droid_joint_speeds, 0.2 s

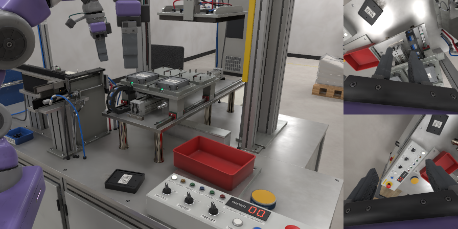R joints -39 37 -4 40 -15 114 31, 430 4 505, 0 0 -100, 0 100 0, 94. L joints 25 -1 2 81 -17 85 -15, 348 436 427, 12 2 -99, -17 99 0, 33. Torso joints 203. Camera 406 -690 641, 16 91 -37, 99 -17 0

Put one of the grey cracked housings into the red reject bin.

[0.00, 0.02, 0.00, -0.02, 0.00, 0.01, 0.00, 0.00, -0.04, 0.34, 0.00, -0.24, -0.04, -0.49, 0.61, 0.76, 0.000]
